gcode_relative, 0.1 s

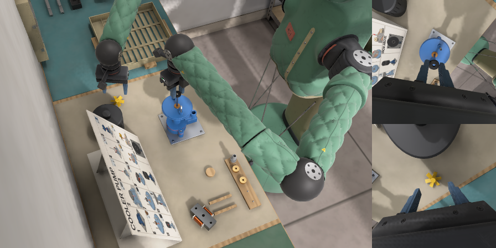R 871 -56 74, 0 0 -100, 92 -38 0, 68. L 690 127 221, 0 0 -100, -95 -30 0, 25. Base. Camera 986 878 1306, -22 -49 -85, -94 34 5

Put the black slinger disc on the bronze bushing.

T2 G91 G1 X0.0 Y0.3 Z-0.8 A0.0 B0.0 C-0.2 S13.8
